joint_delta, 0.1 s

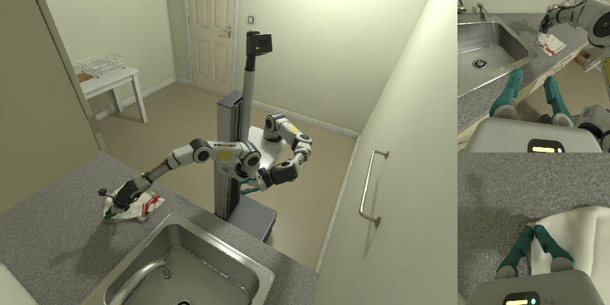R joints 125 60 7 53 150 -25 30, -323 -752 946, -48 -52 -71, -74 67 1, 1. L joints -32 84 103 59 143 -59 -56, 155 -418 1112, -72 -60 -35, -65 76 4, 36. Torso joints 622. Camera 415 -995 1837, -38 66 -65, 85 52 3

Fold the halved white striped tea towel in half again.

R523453514530506477488499 L500500500500500500500500
